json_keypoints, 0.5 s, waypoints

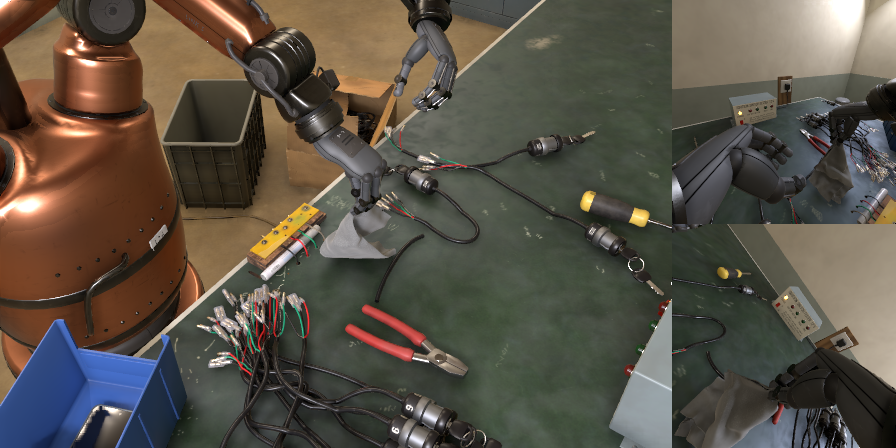R 518 181 142, 3 0 -100, 100 7 3, 0, tips 12 34 106, 18 43 106, 3 40 107, -11 38 102. L 479 351 204, -14 -75 -65, -98 18 0, 26, tips 13 -20 104, 17 -58 105, 3 -58 105, -11 -59 102. Camera 933 -371 755, -47 55 -69, 79 61 -5
{"right": {"points": [514.8, 181.8, 261.6, 507.9, 180.7, 141.4, 527.8, 182.1, 141.9], "thumb": [12.2, 33.9, 105.5], "index": [18.2, 43.4, 105.9], "middle": [2.8, 40.1, 106.7], "ring": [-10.8, 38.3, 102.5]}, "left": {"points": [495.6, 440.6, 281.2, 456.8, 354.5, 203.7, 501.8, 346.5, 203.6], "thumb": [12.8, -19.9, 104.0], "index": [17.4, -58.2, 105.2], "middle": [3.3, -58.1, 104.6], "ring": [-10.9, -59.0, 102.4]}}

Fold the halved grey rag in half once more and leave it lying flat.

{"right": {"points": [503.1, 157.9, 341.8, 496.1, 155.8, 221.6, 515.8, 159.4, 222.0], "thumb": [14.7, 55.5, 96.9], "index": [16.6, 31.8, 101.4], "middle": [4.0, 32.9, 102.8], "ring": [-10.8, 38.5, 102.4]}, "left": {"points": [495.6, 440.5, 281.2, 456.7, 354.4, 203.7, 502.0, 346.3, 203.6], "thumb": [12.9, -19.6, 104.0], "index": [17.4, -58.3, 105.2], "ring": [-10.9, -58.3, 102.3]}}
